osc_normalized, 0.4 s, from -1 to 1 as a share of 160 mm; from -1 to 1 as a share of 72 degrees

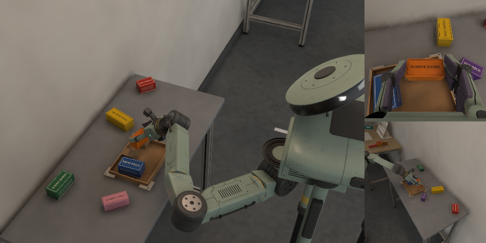R 770 -115 108, 71 -25 -66, -33 -94 0, 74. Camera 203 1093 1404, 23 -70 -68, -95 -31 0

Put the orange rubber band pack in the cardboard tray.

[0.170, -0.113, -0.146, -0.006, -0.005, 0.159, -0.14]
